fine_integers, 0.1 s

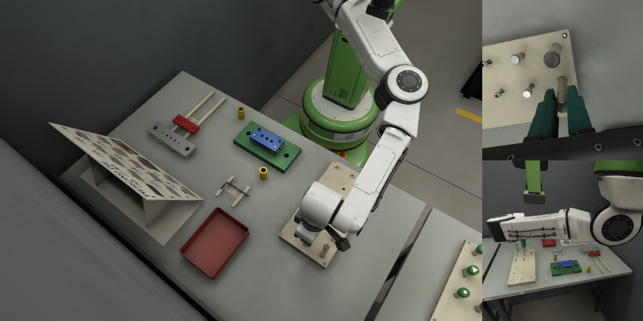R 825 303 93, 0 0 -100, 100 0 0, 15. Base. Camera 1148 389 993, -39 -37 -85, -61 79 -6
82526,30257,9275,22187,22217,-40,1516,0,0,0

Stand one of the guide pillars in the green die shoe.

82446,30257,9831,22183,22211,-25,648,-9,-6,0
